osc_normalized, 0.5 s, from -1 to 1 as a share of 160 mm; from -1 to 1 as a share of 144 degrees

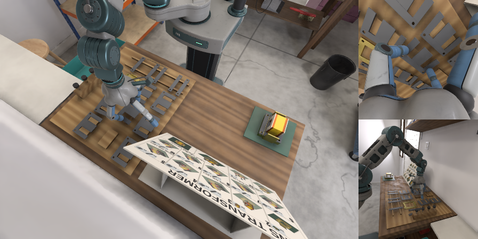R 589 21 62, 0 0 -100, 100 -7 0, 72, tips 0 -44 157, 126 0 136, 0 46 158, -113 0 147. Base. Camera 758 335 617, -37 -21 -91, -51 86 1

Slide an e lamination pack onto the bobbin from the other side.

[-0.354, 0.681, 0.165, 0.001, 0.000, 0.012, 0.29, 0.000, 0.000, 0.000, 0.000, 0.000, 0.000, 0.000, 0.000, 0.000, 0.000, 0.000, 0.000, 0.000, 0.000, 0.000]
